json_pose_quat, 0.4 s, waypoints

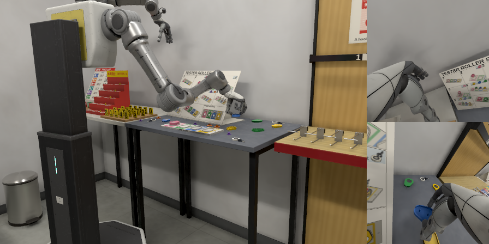R 541 -575 921, 17 8 -98, 48 -88 1, 23, tips 15 23 122, 18 75 124, 7 49 68, -11 46 60. L 673 -41 1348, 0 0 -100, -100 0 0, 104, tips 9 10 133, 25 -112 135, 7 -113 135, -11 -113 131. Base. Camera -953 -1141 1196, 84 51 -19, 51 -86 -3
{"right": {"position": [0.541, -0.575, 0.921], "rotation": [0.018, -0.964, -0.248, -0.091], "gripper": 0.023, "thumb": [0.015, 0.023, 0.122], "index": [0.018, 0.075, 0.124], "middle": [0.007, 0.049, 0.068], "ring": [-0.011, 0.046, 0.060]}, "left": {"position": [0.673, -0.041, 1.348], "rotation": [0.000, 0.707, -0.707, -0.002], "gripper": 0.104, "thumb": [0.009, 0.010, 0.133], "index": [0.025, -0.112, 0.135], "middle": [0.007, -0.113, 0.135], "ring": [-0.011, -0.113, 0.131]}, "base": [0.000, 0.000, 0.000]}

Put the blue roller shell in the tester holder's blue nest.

{"right": {"position": [0.459, -0.496, 0.921], "rotation": [0.010, -0.990, -0.106, -0.092], "gripper": 0.007, "thumb": [0.016, 0.038, 0.118], "index": [0.020, 0.062, 0.118], "ring": [-0.011, 0.045, 0.061]}, "left": {"position": [0.674, -0.041, 1.348], "rotation": [0.000, 0.707, -0.707, -0.001]}}
